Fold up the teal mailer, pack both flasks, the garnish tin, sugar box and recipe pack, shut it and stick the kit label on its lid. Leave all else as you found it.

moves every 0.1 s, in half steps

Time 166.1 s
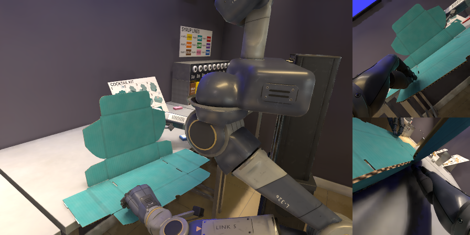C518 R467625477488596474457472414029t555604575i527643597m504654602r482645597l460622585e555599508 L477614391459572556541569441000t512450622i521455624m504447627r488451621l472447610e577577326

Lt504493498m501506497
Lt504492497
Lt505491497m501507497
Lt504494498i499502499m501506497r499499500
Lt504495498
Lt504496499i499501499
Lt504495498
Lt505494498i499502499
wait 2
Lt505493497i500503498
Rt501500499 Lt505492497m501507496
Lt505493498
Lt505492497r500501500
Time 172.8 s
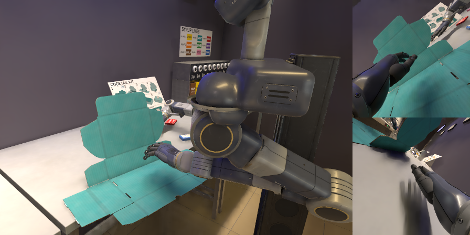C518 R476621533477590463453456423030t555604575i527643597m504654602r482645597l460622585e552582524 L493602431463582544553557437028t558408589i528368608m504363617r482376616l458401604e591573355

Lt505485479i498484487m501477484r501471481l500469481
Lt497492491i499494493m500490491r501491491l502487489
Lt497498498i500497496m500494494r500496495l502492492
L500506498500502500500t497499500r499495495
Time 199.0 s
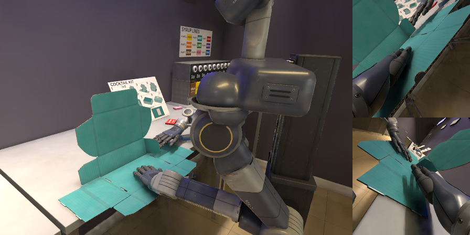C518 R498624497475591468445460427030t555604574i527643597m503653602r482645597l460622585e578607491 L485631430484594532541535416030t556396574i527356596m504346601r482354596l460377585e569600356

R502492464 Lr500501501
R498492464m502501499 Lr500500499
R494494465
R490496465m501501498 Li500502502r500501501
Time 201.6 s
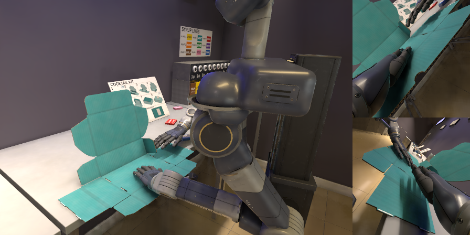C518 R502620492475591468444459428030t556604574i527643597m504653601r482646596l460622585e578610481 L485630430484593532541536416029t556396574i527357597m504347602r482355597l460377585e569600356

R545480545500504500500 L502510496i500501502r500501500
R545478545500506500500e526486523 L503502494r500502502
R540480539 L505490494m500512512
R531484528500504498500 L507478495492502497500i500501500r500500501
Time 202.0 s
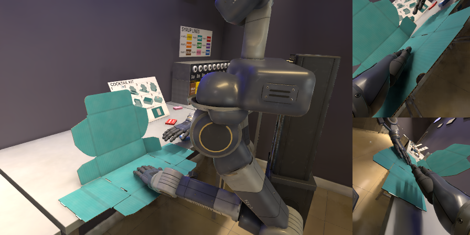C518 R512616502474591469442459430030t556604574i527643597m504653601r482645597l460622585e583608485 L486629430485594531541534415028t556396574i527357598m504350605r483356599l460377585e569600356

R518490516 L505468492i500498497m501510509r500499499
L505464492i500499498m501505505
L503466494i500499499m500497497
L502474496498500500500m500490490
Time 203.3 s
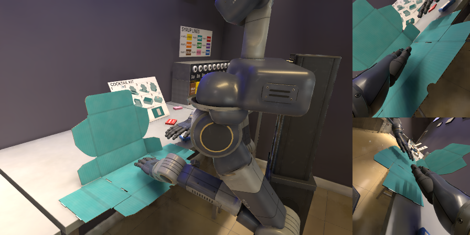C518 R514615504474592469440460430030t556604574i527643597m504653601r482645597l460622585e584607486 L487620428486595528540531414030t556396574i527356597m504347601r482355598l460377585e568601357

L500500498m500500501
hold
hold
B496501498
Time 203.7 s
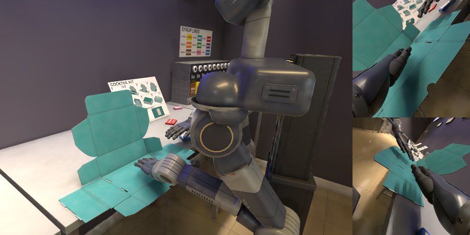C518 R514615504474592469440460430030t556604574i527643597m504653601r482645597l460622585e584607486 L487620428486595528540531414030t556396574i527356597m504346602r482355598l460377585e568601357

Lm500500499 B486504491
B473509481
Lm500500499 B461514472
B452517466
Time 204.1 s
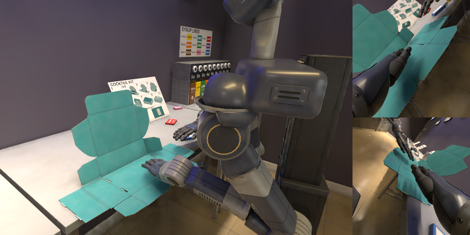C518 R528615500473592471437460434030t555604574i527643597m504653601r482645597l460622585e597607477 L496620426488595528536531412030t556396574i527356597m504347601r482355598l460377585e574600350

B446519462
B443520460
B444520461
B449518464
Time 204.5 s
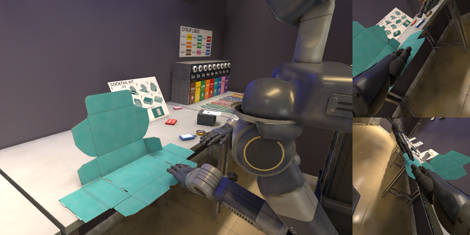C518 R559615485469592474430460442030t555604574i527643597m504653601r482645597l460622585e624607456 L519620416491595530525531408030t556396574i527356597m504347601r482355598l460377585e586601332

B457515469
B467512477
B479507486
B492503494
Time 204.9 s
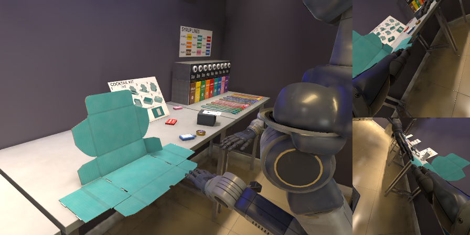C518 R577614474467592477426460447030t556604574i527643597m504653601r482645597l460622585e640607441 L532620408493595531518531407030t556396574i527356597m504347601r482355598l460377585e593601320

hold
hold
hold
hold
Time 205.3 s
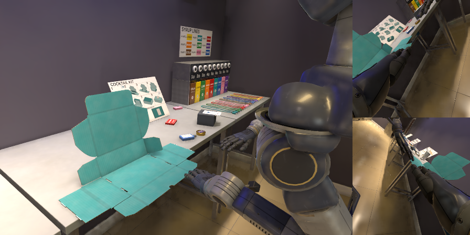C518 R576615475467592477425460447030t556604574i527643597m504653601r482645597l460622585e640607441 L531620409493595530518531407030t556396574i527356597m504347601r482355598l460377585e593601320

R503498494 L502498496
R496504498500506500500 L493496505502500500500
R490510499500514502500e473516473 L484494514504502500500
R484518500500522502500e445528452 L477492524506504501500
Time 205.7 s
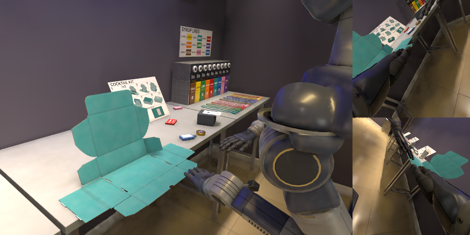C518 R576616475465591478423459451030t556604574i527643597m504653601r482645597l460622585e638609438 L530619410493595532518532407030t556396574i527356597m504347601r482355598l460377585e590603321

R480522500500530502500 L473488529508504501500
R478524498500532502500 L471486531510504501500
R480524498502532502500 L470486533510506501500
R480524500502530502500 L472488533510506501500
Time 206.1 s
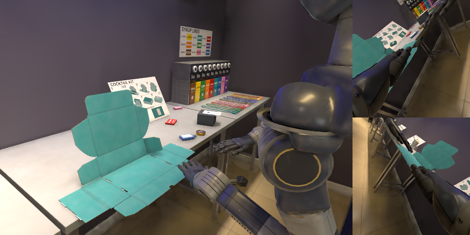C518 R571622476460591487415458470030t556604574i527643597m504653601r482645597l460622585e621614425 L524617418494592538514538409030t556396574i527356597m504347601r482355598l460377585e580609326

R480524500500530502500 L470488533510504501500
R480524500500532502500 L470490535508504501500
R480524500500532502500e438492445 L472492535506504501500
R478524500500532502500 L472494537504504502500
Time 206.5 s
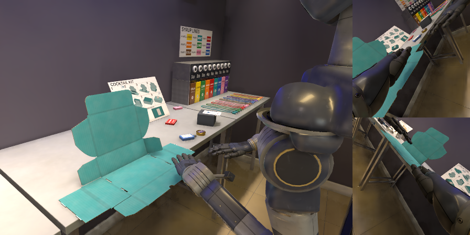C518 R566627477456590497411456492030t556604574i527643597m504653601r482645597l460622585e605614413 L517615426495590543510543410030t556396574i527356597m504347601r482355598l460377585e567613330

R476524497500530502500e452482443 L474498537502504502500
R476522497502530502500e460478441 L476502540498504500500
R476522495502532500500 L478504540496504500500
R475522493500532500500e469470436 L478508540494504499500
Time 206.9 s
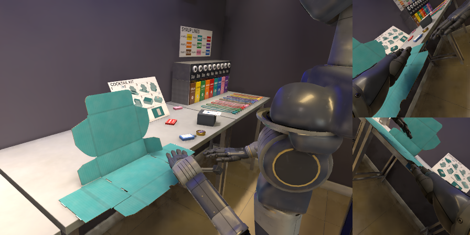C518 R561633477455589507412455513030t556604574i527643597m504653601r482645597l460622585e595609400 L511615435496591541507541409030t556396574i527356597m504347601r482355598l460377585e553615334

R471520493500532500500e481468436 L478510540494504499500
R469522491500532500500e483464436 L479510542494502499500
R471520491502530500500 L480510540492502499500
R477516491502524500500 L484508533494502501500
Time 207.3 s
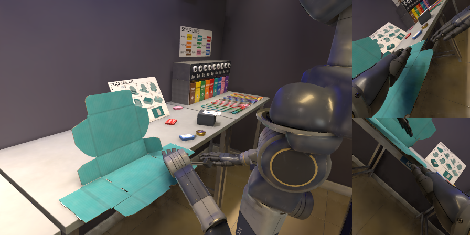C518 R554638476458589517417455534030t556604574i527643597m504653601r482645597l460622585e590601386 L506618444498593536506536407030t556396574i527356597m504347601r482355598l460377585e538613340

R483512494500518500500 L489506523496502502500
L497502512
R498500498502502500500 L500498502
hold
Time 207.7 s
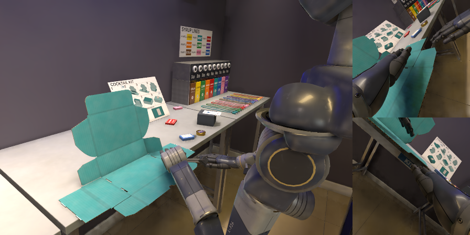C518 R551639475460589521420455540030t556604574i527643597m504653601r482645597l460622585e588597382 L505619447498594534504534406030t556396574i527356597m504347601r482355598l460377585e534612342

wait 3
R502498500 L502500500
hold
L502500500
R502500500
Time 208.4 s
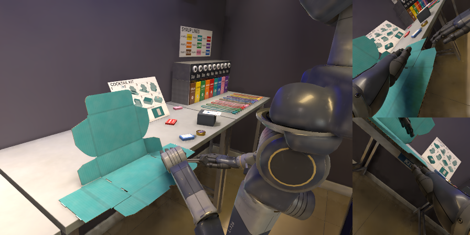C518 R552639475460589521420455540030t556604574i527643597m504653601r482645597l460622585e588597382 L505619447498594534505534406030t556396574i527356597m504347601r482355598l460377585e534612342

hold
hold
R494498503 L500504504498500500500
R487498509 L499510510496500500500
R480498514e515512510 L498516518496500500500
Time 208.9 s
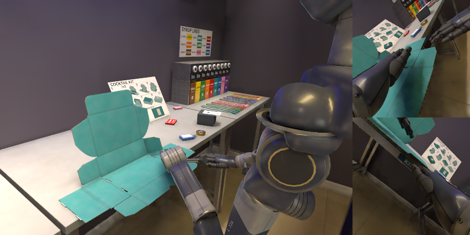C518 R550639476460589521420455540030t556604574i527643597m504653601r482645597l460622585e588598383 L504620448498595533505533406030t556396574i527356597m504347601r482355598l460377585e533612343

R474498517498502500500e527518511 L496520522494500499500
R470498517 L495522524494500499500
R470498515 L495522524494500499500
R476498514 L496518518496500500500
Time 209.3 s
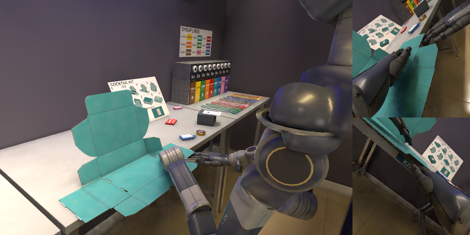C518 R543639480461590520420456541030t556604574i527643597m504653601r482645597l460622585e592601386 L503625454499596528505528404030t556396574i527356597m504347601r482355598l460377585e529610347

R483500510 L499512510
R492498503 L502506504
L500502500500500502500
L500498498
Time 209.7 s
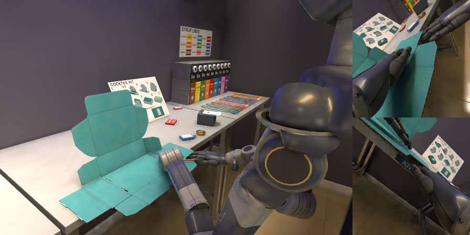C518 R541639481461590520420456541030t556604574i527643597m504653601r482645597l460622585e593603387 L503627455498596527505527404030t556396574i527356597m504347601r482355598l460377585e528610348

hold
hold
hold
L502502498
L502504498
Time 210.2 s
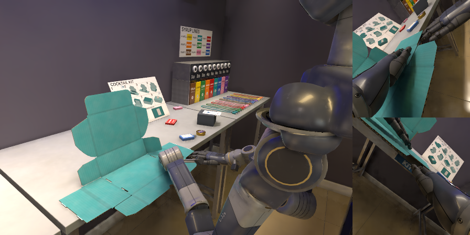C518 R541639481460589521420455541030t556604574i527643597m504653601r482645597l460622585e593602387 L503627455498596527504527404030t556396574i527356597m504347601r482355598l460377585e528610348

L500506500
L500508500
L502508498m500501502
Rm500500501 L502510498
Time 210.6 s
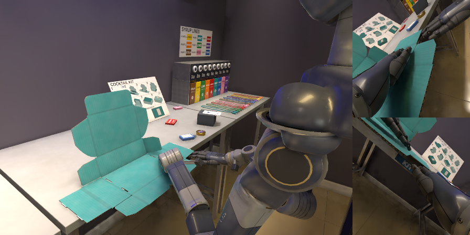C518 R541639481460590521420455541030t556604574i527643597m504653602r482645597l460622585e593602387 L503629455498596528504528404030t556396574i527356596m505345600r482355597l460377585e529610347

Rm500499502
Rm500500501 L502508498
L502508498i500501501
Rm500500499 L502508498
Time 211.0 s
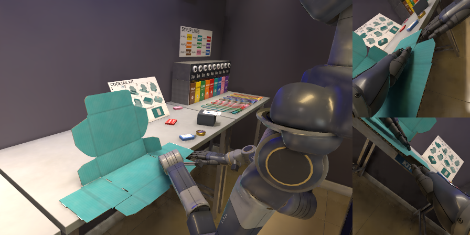C518 R541639481460589521420455541030t556604574i527643597m504654602r482645597l460622585e593602387 L503629455498596529505529404031t556396574i527356596m505345600r482354596l460377585e529610347

Rm500502498 L502508498i500502502
L502510498m500503504r500501502
Rm500502498 Lm500504504
Rm500502497 Lm499505506
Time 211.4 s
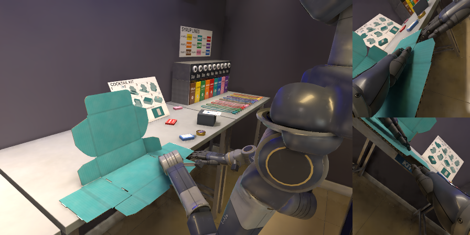C518 R541639481460589521420455541030t556604574i527643597m504654602r482645597l460622585e593602387 L503629455498596529504529405031t556396574i527355595m505344599r482354596l460377585e530610347

Li500503503r500501501
Rm500500499 L502510498m499506506r500502502
Rm500499501 Li500503504m500506506
Rm500499502 L502510498r500501501
